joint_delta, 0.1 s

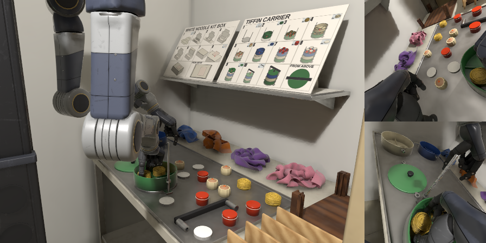R joints -21 -3 -32 78 4 -37 8, 277 120 842, -13 12 -98, 71 71 0, 31, tips 15 15 124, 15 79 125, 6 44 71, -10 41 62, -21 40 57. L joints -7 2 29 86 34 -74 -72, 425 221 901, 0 -1 -100, -71 71 0, 37, tips 15 -11 124, 15 -83 125, 6 -43 75, -10 -40 66, -21 -39 59. Torso joints 780. Base. Camera -103 -690 1240, 54 81 -23, 83 -55 0

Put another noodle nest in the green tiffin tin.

R504499507536498465490502t500499500i500500500m500500501r500500502l500500501 L500500500500500500500501t500500500i500500500m500500499l500500500 B500500500
